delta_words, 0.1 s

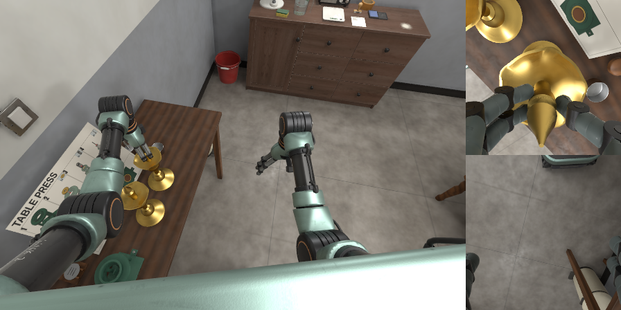R 165 675 376, 0 100 0, -100 0 -10, 126, tips 0 -75 146, 12 74 147, -12 74 147. L -334 684 445, -1 100 0, -60 0 80, 21, tips 0 20 146, 12 -18 146, -12 -19 146. Base. Camera 1693, 0 84 54, 100 0 0

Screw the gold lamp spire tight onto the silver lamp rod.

R right 0 L up 1 near 1 ccw 28 open 8t500505500i500494500m500495500 B500500500
